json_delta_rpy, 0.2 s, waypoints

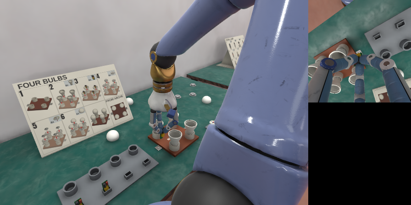R 366 -195 138, 0 1 -100, 84 54 1, 5, tips 0 -12 146, 8 4 145, -10 6 146. Base. Camera 24 125 491, 68 -57 -47, -65 -76 -2

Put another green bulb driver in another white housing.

{"arm": {"position": {"x": -2.6, "y": -47.9, "z": 6.8}, "rotation": {"roll": -0.5, "pitch": 0.1, "yaw": -0.1}, "grip": 0.00, "thumb": {"thumb_x": 0.0, "thumb_y": 7.0, "thumb_z": -4.0}, "index": {"index_x": -5.8, "index_y": -2.9, "index_z": -3.9}, "middle": {"middle_x": 8.4, "middle_y": -7.7, "middle_z": -5.2}}}
